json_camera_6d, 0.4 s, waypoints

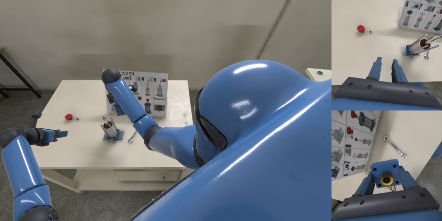R -242 -15 831, -5 56 83, 45 75 -48, 66. L -521 112 761, 9 6 99, 99 12 -10, 30. Base. Head -48 52. Camera 877, 0 -61 -79
{"right": {"position": [-0.242, -0.015, 0.831], "rotation": [0.889, -0.350, 0.295, 0.454, 0.751, -0.480], "gripper": 0.066}, "left": {"position": [-0.521, 0.112, 0.761], "rotation": [0.128, -0.991, 0.049, 0.988, 0.122, -0.098], "gripper": 0.030}, "base": [0.000, 0.000, 0.000], "head": [-0.839, 0.908]}

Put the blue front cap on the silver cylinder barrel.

{"right": {"position": [-0.322, -0.020, 0.790], "rotation": [0.383, -0.744, 0.547, 0.922, 0.345, -0.176], "gripper": 0.056}, "left": {"position": [-0.521, 0.113, 0.761], "rotation": [0.128, -0.991, 0.048, 0.988, 0.123, -0.098], "gripper": 0.030}, "base": [0.000, 0.000, 0.000], "head": [-0.837, 0.908]}
